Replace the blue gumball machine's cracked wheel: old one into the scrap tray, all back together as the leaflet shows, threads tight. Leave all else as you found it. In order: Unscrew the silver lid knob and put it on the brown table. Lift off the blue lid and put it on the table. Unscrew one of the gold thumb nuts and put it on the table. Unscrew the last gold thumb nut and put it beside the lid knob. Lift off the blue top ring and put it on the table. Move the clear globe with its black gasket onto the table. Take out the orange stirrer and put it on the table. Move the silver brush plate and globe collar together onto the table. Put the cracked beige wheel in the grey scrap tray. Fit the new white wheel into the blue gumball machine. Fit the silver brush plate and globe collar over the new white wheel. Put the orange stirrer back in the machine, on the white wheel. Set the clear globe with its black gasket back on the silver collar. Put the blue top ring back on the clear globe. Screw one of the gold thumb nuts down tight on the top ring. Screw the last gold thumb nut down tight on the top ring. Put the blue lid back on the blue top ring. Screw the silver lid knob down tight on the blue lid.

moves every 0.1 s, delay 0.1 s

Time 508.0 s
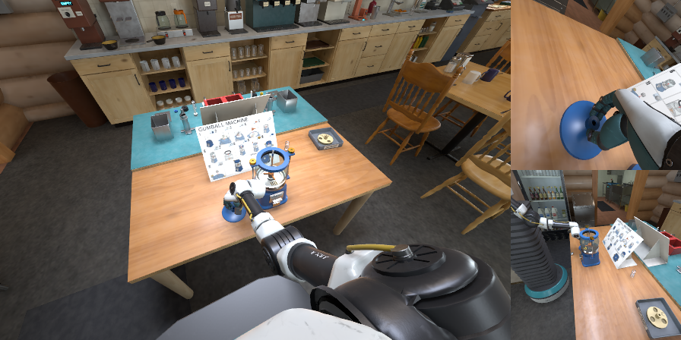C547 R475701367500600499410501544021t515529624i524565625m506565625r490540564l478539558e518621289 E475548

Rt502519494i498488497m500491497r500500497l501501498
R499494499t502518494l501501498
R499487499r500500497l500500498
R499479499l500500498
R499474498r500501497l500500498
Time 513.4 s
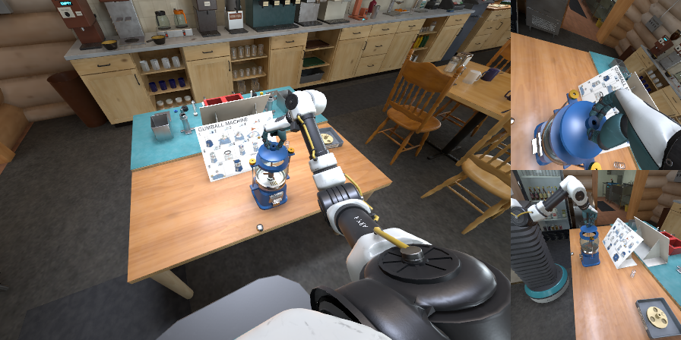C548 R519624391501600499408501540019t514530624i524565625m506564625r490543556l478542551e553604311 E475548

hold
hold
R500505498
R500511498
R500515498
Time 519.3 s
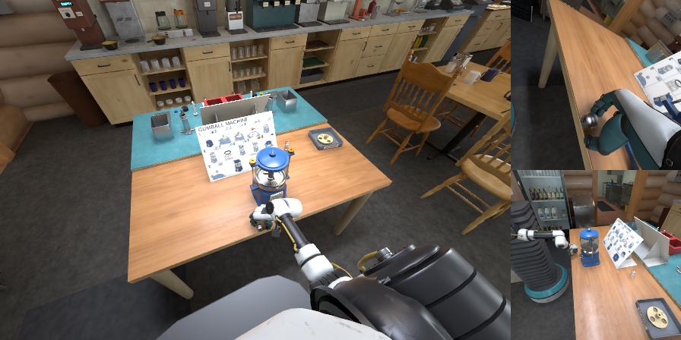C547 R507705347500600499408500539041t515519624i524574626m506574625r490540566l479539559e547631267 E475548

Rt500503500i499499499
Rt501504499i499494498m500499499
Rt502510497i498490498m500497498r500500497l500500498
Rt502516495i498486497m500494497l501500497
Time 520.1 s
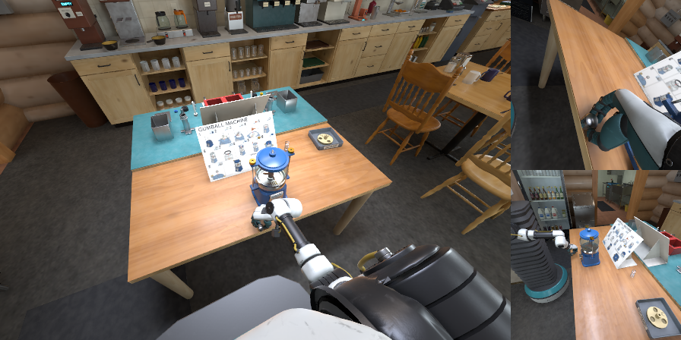C547 R507705347500600499408500539020t513528624i524566626m506560623r491540562l479539556e547632267 E475548

R499488500t504517495r500500497l500500498
R499481500501499500500
R498476500t504515496i498486496m500499500r499501497l500501498
R499479500l500501498
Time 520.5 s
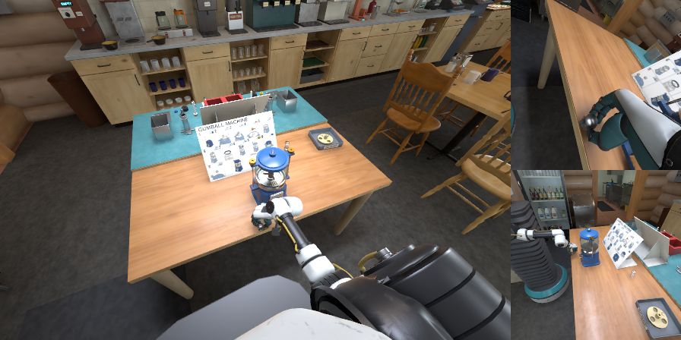C547 R507701347500600500408500540019t513528624i524566626m506559623r491540559l479540553e548632266 E475548

R499486500t504514496i498487496
Rr500501499l500501499
Rt504513497i497488497
Rt504512497r500502499l500501499
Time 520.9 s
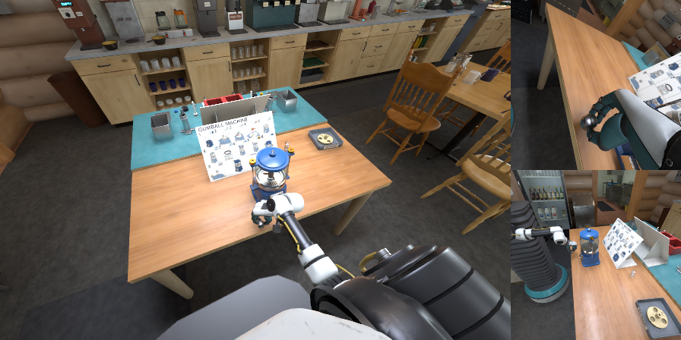C547 R507696347500600500408500539019t514528624i525566626m506559623r490541557l479541552e549632265 E475548

R499500501m500500499
R498506505i498487496m500501500
R497513509t503511497i498488496
R496515509t503512497i498487496m500499500
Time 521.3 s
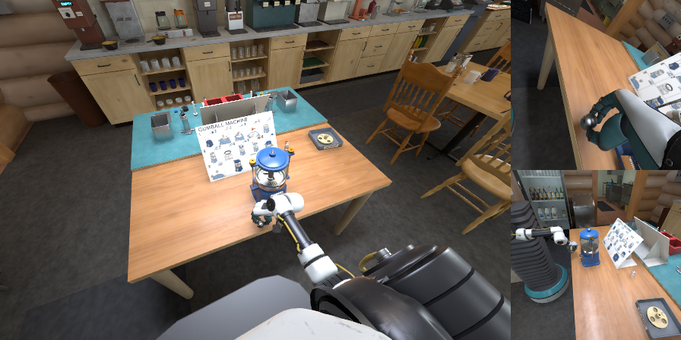C547 R507697348500600500408500539020t515528624i524566627m506559623r490543556l478542551e549631266 E475548

R497513507t503513496i498487496
R498511504t503516496i498486496m500498500
R499509501m500498499
hold
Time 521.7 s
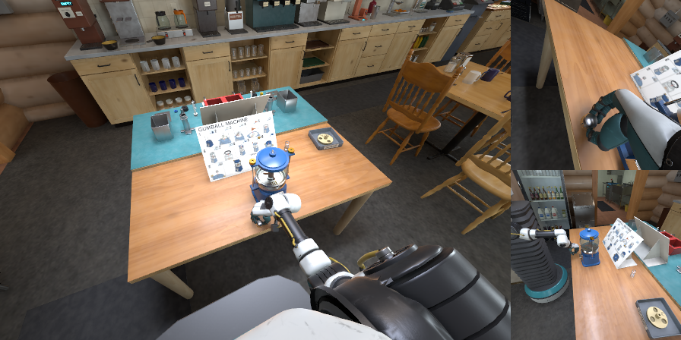C547 R506703351500600500408500539019t514528624i525566626m506559623r490543556l478542551e546631270 E475548

Rt504515496
Rt504514496i497487496m500499500
Rt504513496m500501500
R499499500t504512497i498488497
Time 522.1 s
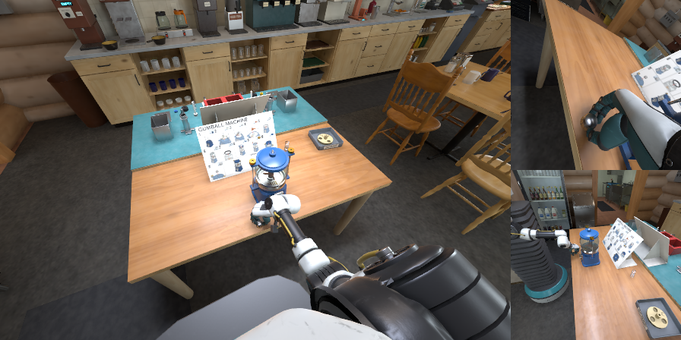C547 R506704351500600500408500539019t514528624i525566626m506558623r490543556l478542551e545631271 E475548

hold
Rt503514496i498486496m500499500
Rt502507498i498493498m500499500
R499498500500501500500t499500500i499500500
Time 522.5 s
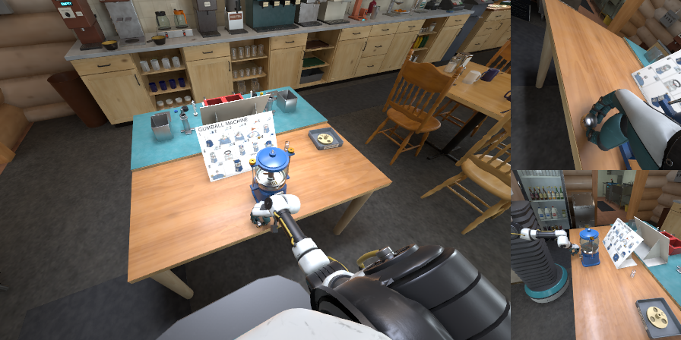C547 R506704351500600500408500539020t515528624i525567626m506559623r490543556l478542551e545631271 E475548

Rt500498500i500502500m500502500
R499498500500500500500t500496500i500504500m500505500
Rt501490500i500511499m500514501r500499502l500499501
Rt501489500m500515502r500497503l501497503
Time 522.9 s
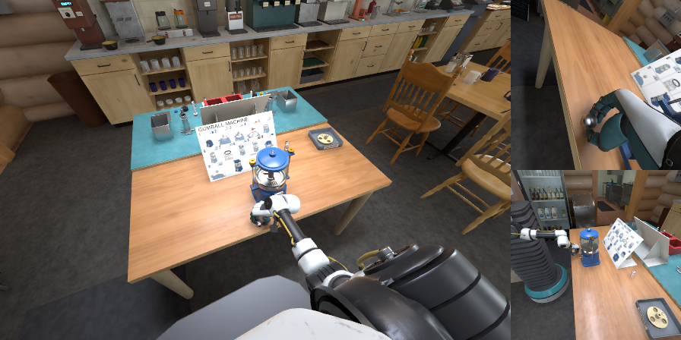C547 R506704351500600500408500540024t514526624i524569627m506561623r490543556l478542551e545631271 E475548

R499499498t500493500i499506499r500498506l501498505
R499499496m500506501r500499504
R498500493l500500502
R497500493i500499500r500501504l500500503
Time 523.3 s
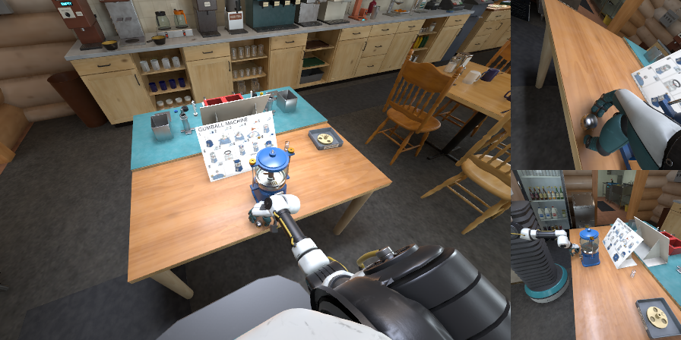C547 R506704351500600500408500539045t515517624i524578625m506575625r490540561l479539555e545631270 E475548

R497500494
Rl500500503
Rr500500502
Rr500499501
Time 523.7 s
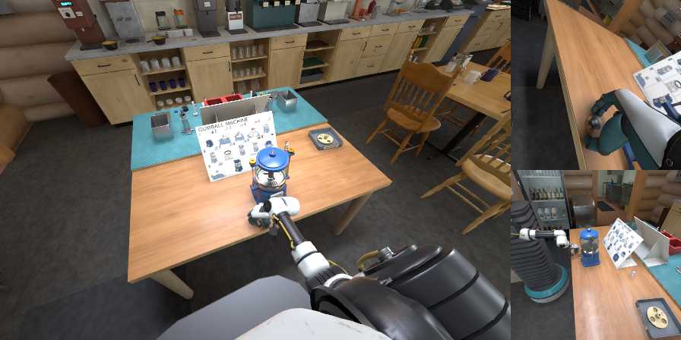C547 R505705349500600500408500540045t515517624i524577625m506576625r490541565l478539558e545631269 E475548

Rl501500501
Rt500506500i500494500m500495500
Rt500512500i500488500m500489500
Ri500488500m500489500
Rt500510500i500494500m500494500
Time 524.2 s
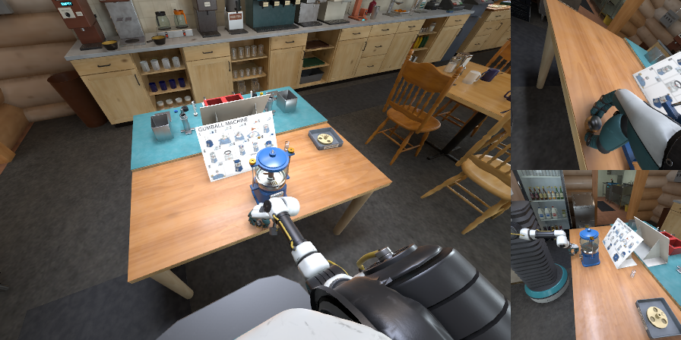C547 R505705349500600500408500540031t515524624i524569626m506569625r490540566l479539559e545631269 E475548

Rt500498500i500499500
Rt501505499i500496499m500498499l500500499
R499498499t501512497i499492498m500494498r500500497l500500497
R499492499t502518495i499490497m500492497
R499484500r500500497
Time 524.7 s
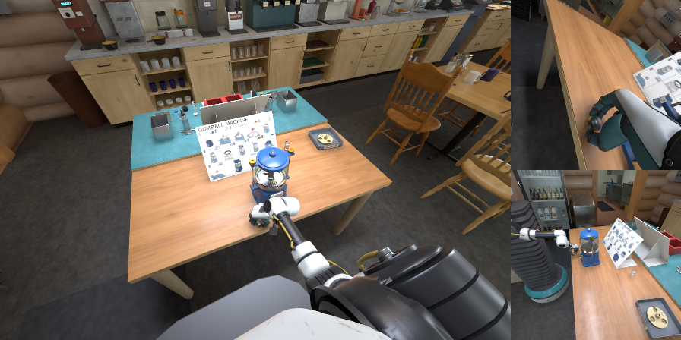C547 R505704349500600500408500540024t515526624i524565626m506566625r490540564l479539558e545631269 E475548

R499477500t502518495i498489497m500491497r500500497l501501498
R499476499i498489497l501501498
R499482498r500500497l501501498
Rm500492497r500500497l500500498
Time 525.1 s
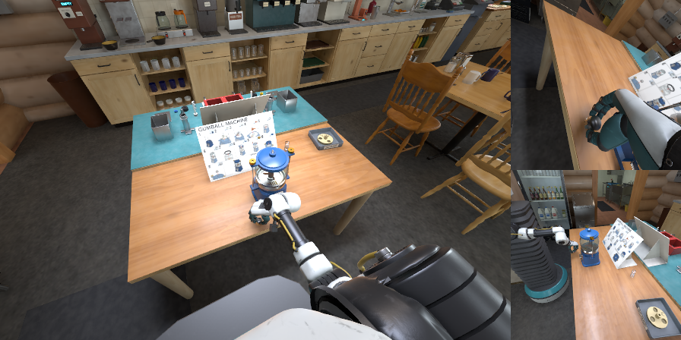C547 R505697349500600500408500540023t515527624i524565625m506565625r490540561l479540555e546632267 E475548

hold
Rt502518495r500501497l500500498
hold
R500493501500499500500
R500484503500497500500r499501499l500501499
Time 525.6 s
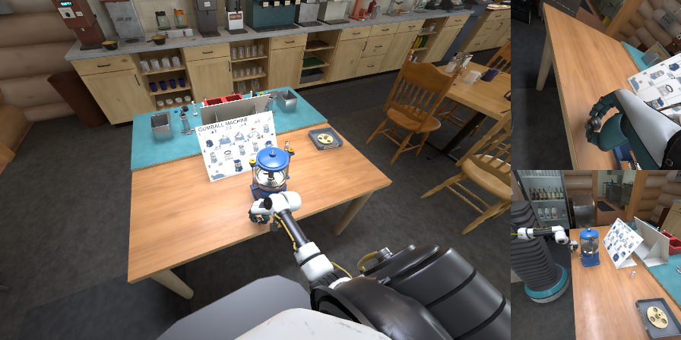C547 R505696349500600500408500540023t515527624i524565625m506565625r490541558l479540553e547632267 E475548

R500469505500495500500
R501456505500493500500
R502446507500492499500r500501499l500501499
R504441509500491499500
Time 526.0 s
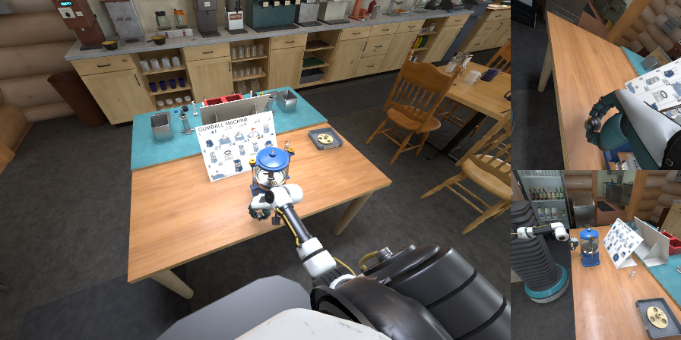C547 R505686350500600500406500534023t515527624i524565625m506565625r490542557l478541552e549631269 E475548

R504439509499491500500
R504438508499490500500
R503438508499490500500
R503437509500490500500
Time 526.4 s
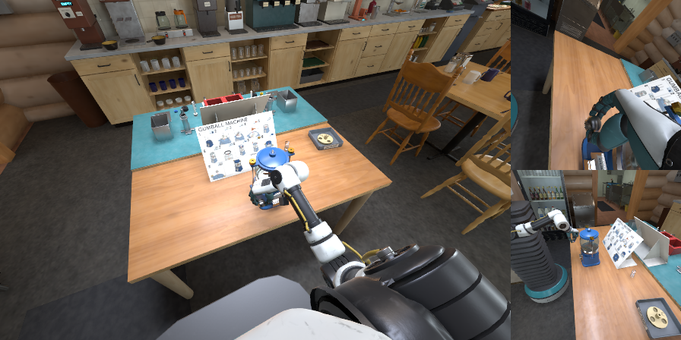C547 R507663354500600500403500522023t515527624i524565625m506565625r490542556l478542551e555627277 E475548

R503437510499491500500
R502437511499490500500
R502442516499490500500
R505448524500489500500
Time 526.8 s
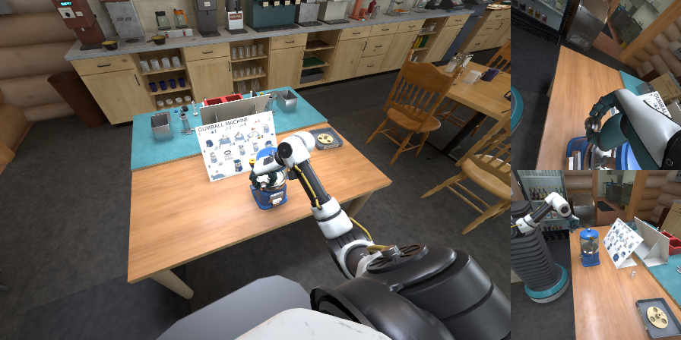C547 R508639358501600500400501510023t515527624i524565625m506565625r490542556l478542551e559620290 E475548

R510458534500488500500
R514470543500488500500
R515484547500489500500
R515495548500491500500
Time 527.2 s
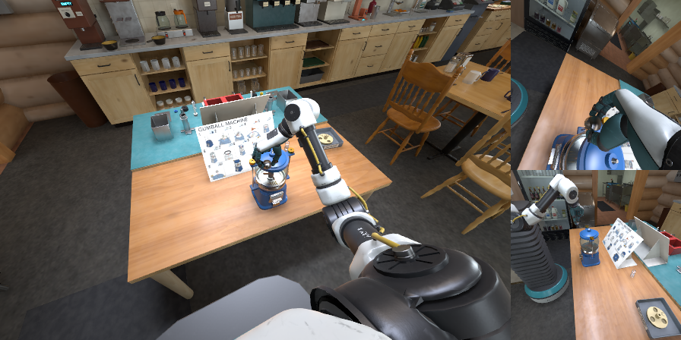C547 R512623370501600500400501494023t515527624i524565625m506565625r490542556l478542551e556609307 E475548

R514501543500492500500
R511503534501494499500
R507502524501496499500
R503501512501498499500
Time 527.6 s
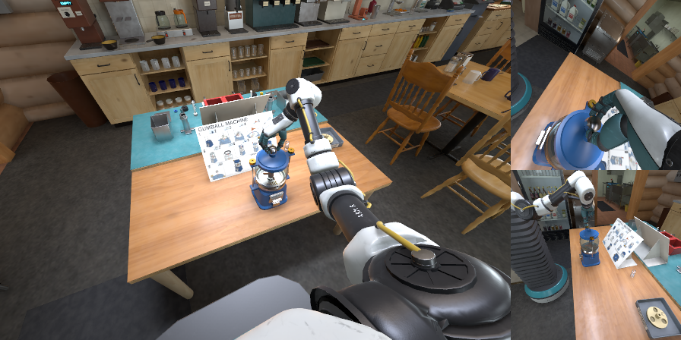C548 R518623387500600499402500483023t515527624i524565625m506565625r490542556l478542551e547595319 E475548

hold
hold
R500498498501500500500
hold
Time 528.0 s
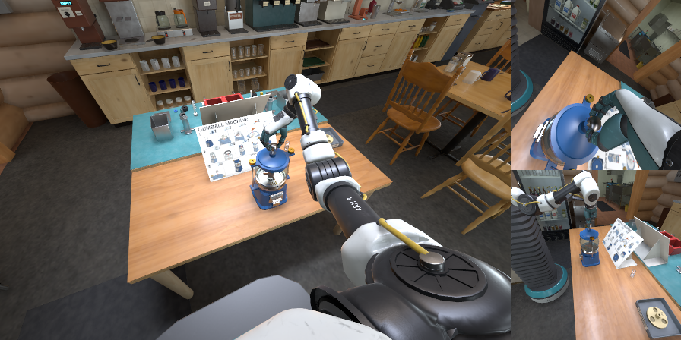C548 R519624391501600499402501481023t515527624i524565625m506565625r490542556l478542551e545591322 E475548

R499499499
R499502499
R498505499
R499506498
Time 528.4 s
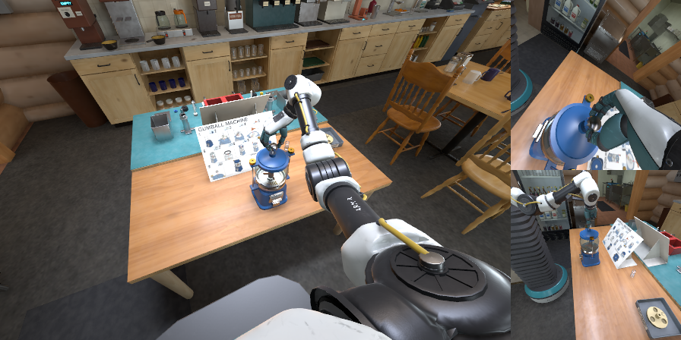C548 R519624391500600500402500481023t515527624i524565625m506565625r490542556l478542551e544591322 E475548

R499505498
R499505498
R499505498
R499503498
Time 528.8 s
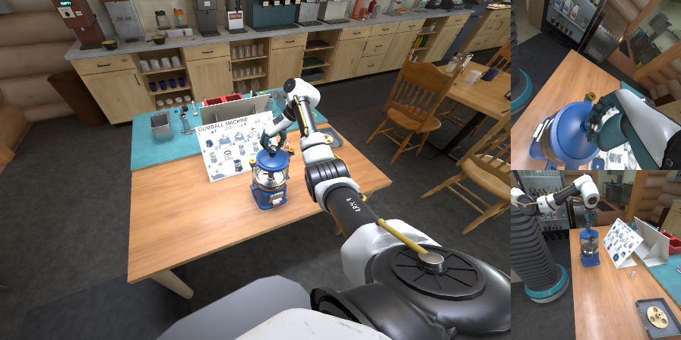C548 R518627391501600500402500481023t515527624i524565625m506565625r490542556l478542551e544592321 E475548

hold
R500498498
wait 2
Rt503519494r500501500
R500498498500504499500
R500498498501520499500
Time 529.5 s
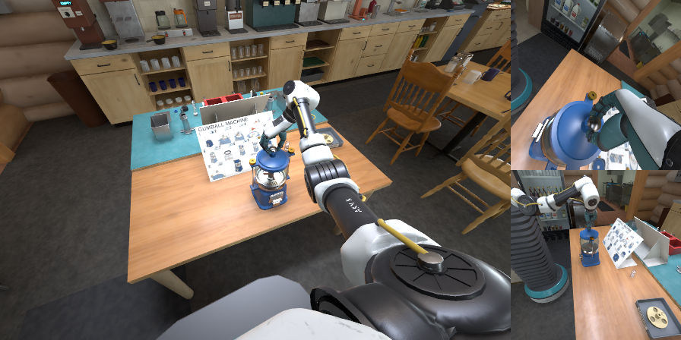C548 R518628391500600500402500481023t515527624i524565625m506565625r490543556l478542551e544592321 E475548

R500498498501537500500
R500498498501549500500
R500498498500555500500
R500498499500557500500
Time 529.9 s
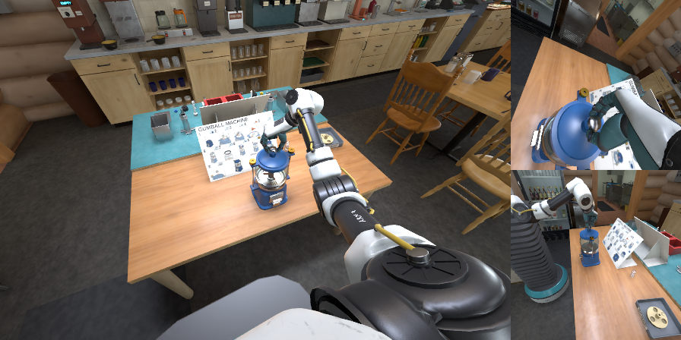C548 R518628391501600500402501521023t514527624i524565626m506566625r490543556l478542551e551602313 E475548

R500498499501559500500
R499498499501559500500
R499498499501558500500
R500499499501558499500
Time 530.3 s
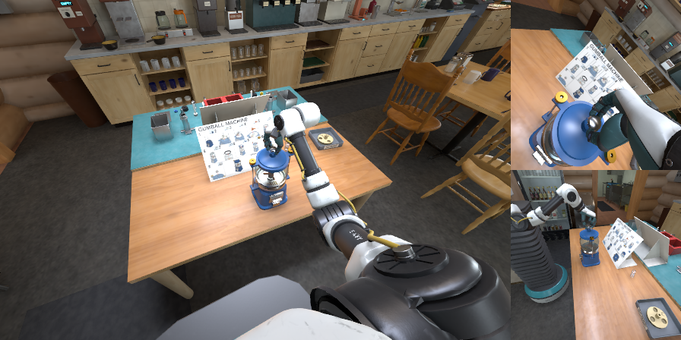C548 R518628391500600499445501584023t515527624i524565626m507566625r490543556l478542551e549614302 E475548

R500498499500559499500
R500498499500559499500
R500498499500559499500
R500498498500559499500
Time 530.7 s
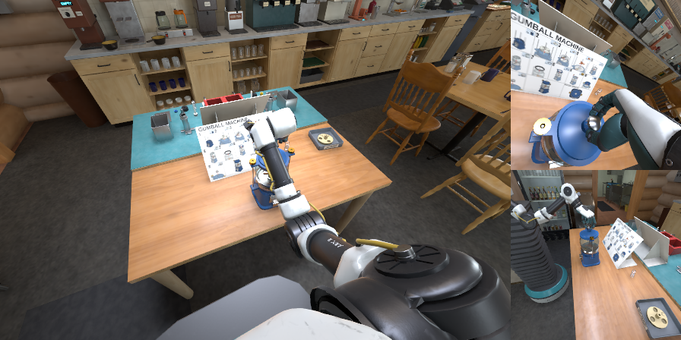C547 R519628391499600500519500598023t515527624i524565626m507565625r490543556l478542551e531617299 E475548

R500498499500558499500
R500498499500559499500
R500499499500558499500
R499498498500548499500
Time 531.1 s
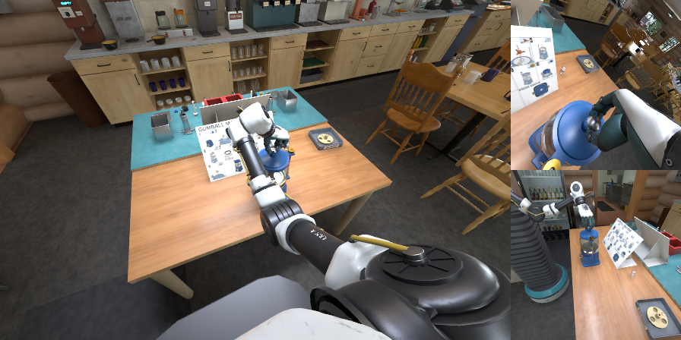C547 R519628392500600500583500556023t515527624i524565626m506565625r490543556l478542551e516609304 E475548

R499498498500534500500
R500498498500519500500
R500498498
Rt503520495
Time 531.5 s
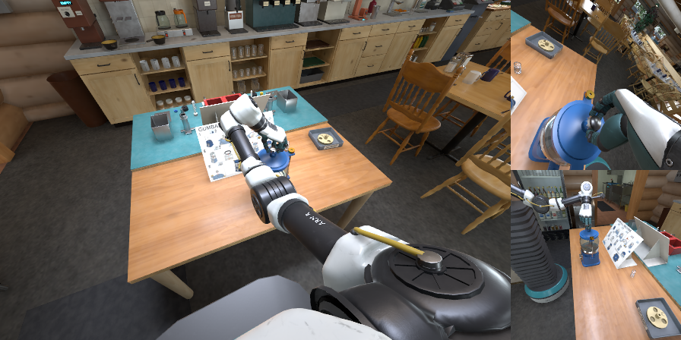C548 R519628391500600500600500508023t515527624i524565625m506565625r490543556l478542551e511598312 E475548

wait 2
Rt502513496i499493498m499495498
R499499499500499500500t500503499i500498500m500499500
R499499499500498500500t500498500i500502500m500502500
R499499500500495500500t500496500i500504500m501504500
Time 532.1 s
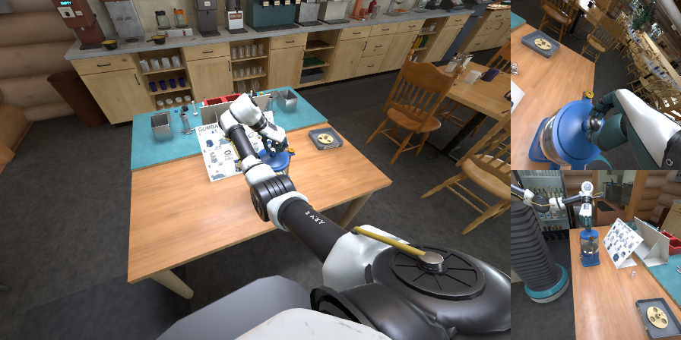C548 R519628391500600500600500507024t515526624i524565626m506565625r490543556l478542551e511597313 E475548

R499499500500478500500t500494500i500508500m500507500r500499501l500500501
R499498500500459500500t500493500i499508500m500508500r500498503l501498503
R500498498500445500500t500497500i499505500r500499503l501498506
R501498497500440500500m500502500r500498506l500499503
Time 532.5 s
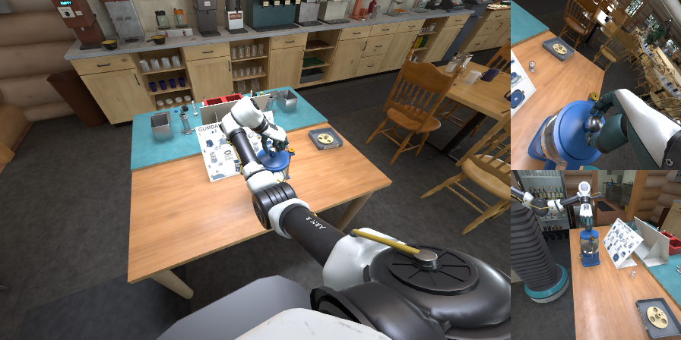C548 R518629392500600499594500534037t515521624i524573626m506572625r490542557l478542552e513603308 E475548

R501498497500439500500r500500504l501498503
R499498498500438500500r500500504l501498503
R499498499500438500500r500500503
R499498499500438500500l500500503
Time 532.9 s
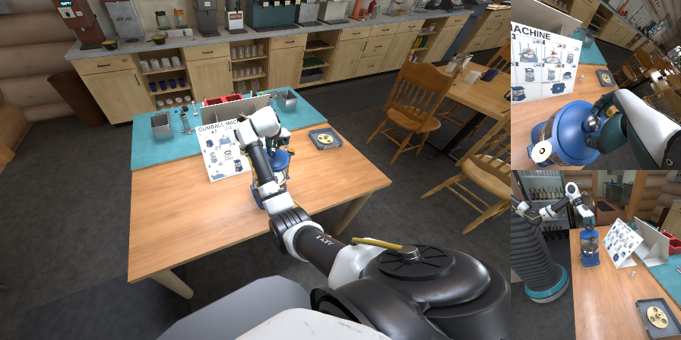C547 R518629392500600499541500591039t515520624i523574626m506574625r490541563l479539557e525616300 E475548

R500498499500439501500i500499499r500500502l500501501
R499498499500440501500r500500502l500501501
R500498499499439501500
R500497499499439501500
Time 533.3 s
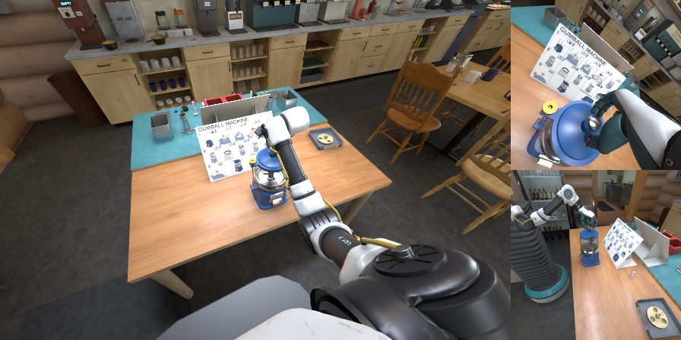C547 R518629391502600500461501592039t515520624i523573625m506574625r490541566l479539559e545616301 E475548

R500497500499439501500
R500498499499440501500
R499497499499445501500
R499497499499451501500
